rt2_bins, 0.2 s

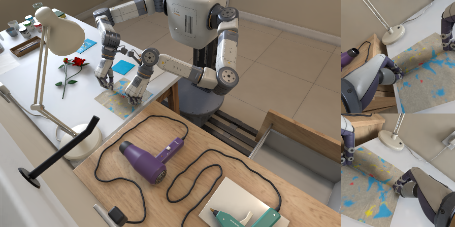R 629 -72 771, 3 12 -99, 100 5 4, 0, tips 15 45 124, 23 51 126, 6 49 125, -10 41 57, -22 41 52. L 620 97 771, 4 -12 -99, -100 -5 -3, 0, tips 15 -42 125, 24 -48 125, 6 -51 126, -10 -40 58, -21 -40 52. Base. Camera 955 670 1445, -43 -45 -78, -65 76 -8

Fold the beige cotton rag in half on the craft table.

0 128 128 134 128 128 128 255 128 128 128 128 128 128 128 128 128 128 129 127 128 129 127 128 128 134 128 128 128 255 127 131 130 128 127 128 128 127 129 128 128 128 128 128 128 128 128 128
